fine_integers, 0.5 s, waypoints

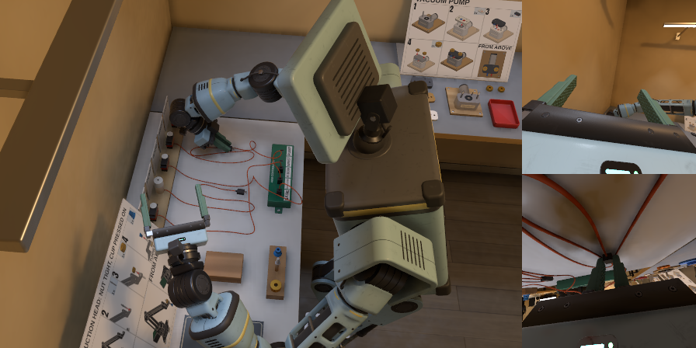R 446 -385 20, -71 1 -70, -2 -100 0, 15. L 503 145 467, 31 -89 34, -94 -35 -6, 110. Base. Camera 291 833 1462, 2 -61 -79, -100 -7 3
44562,-38532,1967,-28981,268,12058,1491,50334,14499,46721,11272,-8580,16857,11000,0,0,0

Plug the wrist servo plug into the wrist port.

43770,-37236,8917,-28989,-1729,10448,0,50345,14499,46769,11268,-8581,16859,11000,-10,2,0
